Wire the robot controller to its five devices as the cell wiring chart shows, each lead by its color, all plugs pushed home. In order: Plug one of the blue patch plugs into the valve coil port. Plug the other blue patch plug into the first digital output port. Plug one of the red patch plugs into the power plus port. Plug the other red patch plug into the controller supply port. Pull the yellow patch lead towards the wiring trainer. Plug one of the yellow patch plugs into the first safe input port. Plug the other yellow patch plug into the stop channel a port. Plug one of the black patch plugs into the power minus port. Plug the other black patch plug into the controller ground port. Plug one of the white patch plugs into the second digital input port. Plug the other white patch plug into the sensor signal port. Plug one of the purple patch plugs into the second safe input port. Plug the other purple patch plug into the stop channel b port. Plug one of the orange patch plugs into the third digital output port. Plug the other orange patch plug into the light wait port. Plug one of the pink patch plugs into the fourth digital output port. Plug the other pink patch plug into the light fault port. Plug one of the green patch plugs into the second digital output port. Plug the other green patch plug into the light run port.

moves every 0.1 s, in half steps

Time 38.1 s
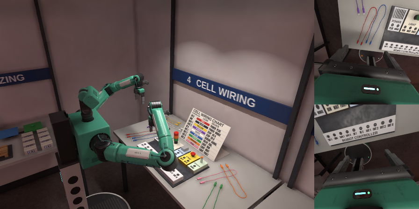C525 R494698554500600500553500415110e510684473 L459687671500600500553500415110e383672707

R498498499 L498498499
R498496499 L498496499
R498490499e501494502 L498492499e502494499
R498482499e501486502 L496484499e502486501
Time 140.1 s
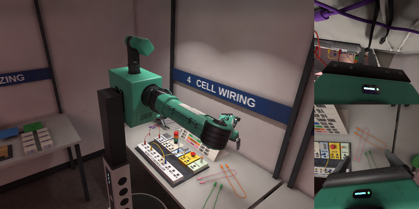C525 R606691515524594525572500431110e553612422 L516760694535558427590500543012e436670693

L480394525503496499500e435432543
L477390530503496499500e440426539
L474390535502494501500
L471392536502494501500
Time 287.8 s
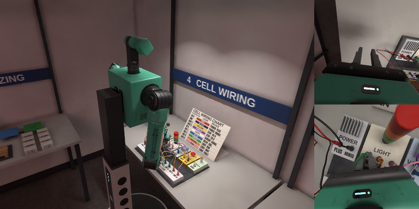C525 R516759622523586546590500456012e488712505 L482728704500600500555500417027e404623707

R501512496499500502514
R499506497497500501508
R499502497497500501500
hold
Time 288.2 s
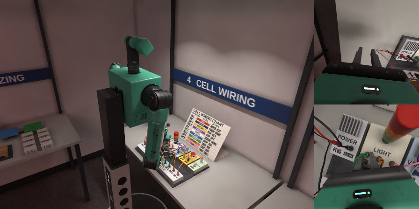C525 R516760622522586545590500456020e488712505 L482728705500600500555500417027e404623707

hold
R498496496
hold
hold
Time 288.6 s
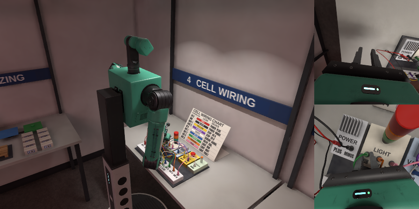C525 R516759622522586545590500456020e488712505 L482728704500600500555500417027e404623707

hold
R497482491
R491460482500500500507
R484434470
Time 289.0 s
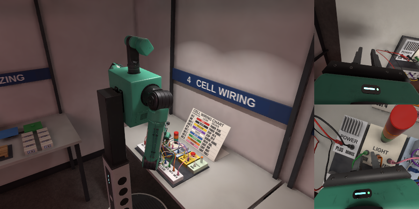C525 R515754619522587545590500456026e487712504 L482728705500600500555500417027e404623707

R485412458
R508404442498496499500
R538408429495490497500
R564422420488484497500
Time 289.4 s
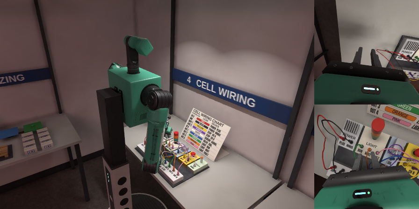C525 R518735607521588543592497460027e487711496 L482728704500600500555500417027e404623707

R580432414483480496500e583502467
R589444411482476495500
R590454409482474495500
R589464408482474495500
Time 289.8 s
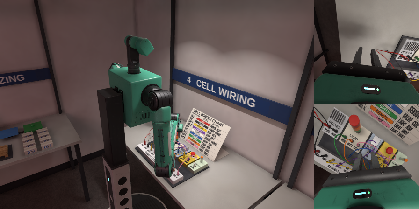C525 R537724588517592535597490478027e506711486 L482728705500600500555500417027e404623707

R588470405482474495500
R593476406481472497500
R598482409481472499500
R596490408481472499500
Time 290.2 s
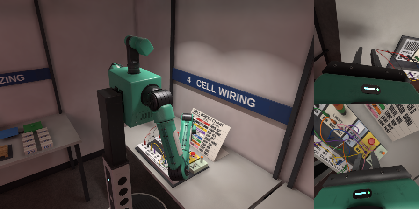C525 R557719568512596525599487501027e526704473 L482728704500600500555500417027e404623707

R594498404481470499500e571444427
R591506405483470500500e558442428
R593512406483470500500e553438432
R594516407484470502500e550434437
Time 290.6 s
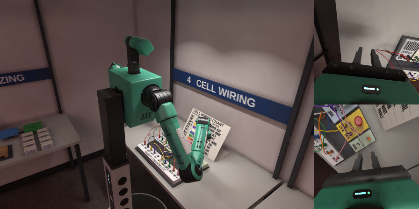C525 R574721550507598516597489522027e539691457 L482728704500600500555500417027e404623707

R594518407484470502500e545434444
R591522407483470503500e540438455
R586526411485470504500e535446466
R580524417488472504500e530454474
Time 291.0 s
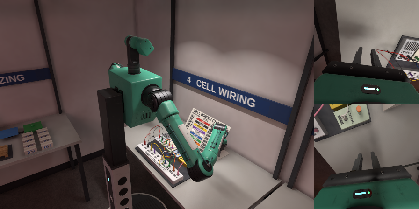C525 R594726530502600505589496545027e548677446 L482728704500600500555500417027e404623707

R565520428489478502500
R549506446492486502500
R529496464
R514494483
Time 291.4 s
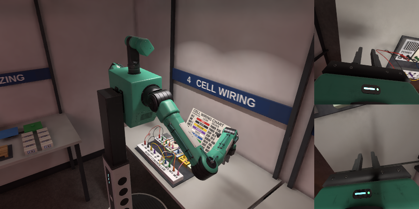C525 R606728517499600500584501555027e551670442 L482728704500600500555500417027e403623707

hold
hold
hold
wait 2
R496498499
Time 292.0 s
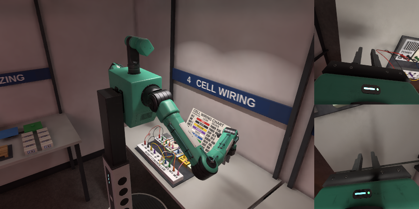C525 R606728517500600500584500555027e551670442 L482728704500600500555500417027e403623707

hold
hold
hold
hold
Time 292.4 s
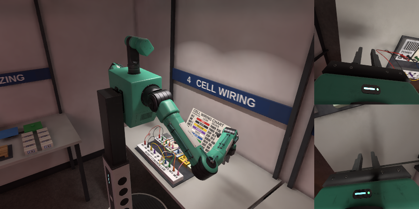C525 R606728517500600500584500555027e551670442 L482728704500600500555500417027e403623707

hold
hold
hold
hold
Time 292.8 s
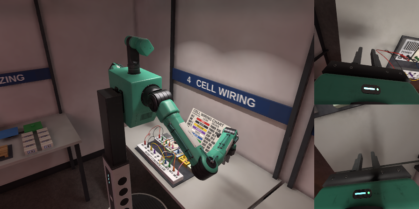C525 R606728517500600500584500555027e551670442 L482728704500600500555500417027e403623707

done
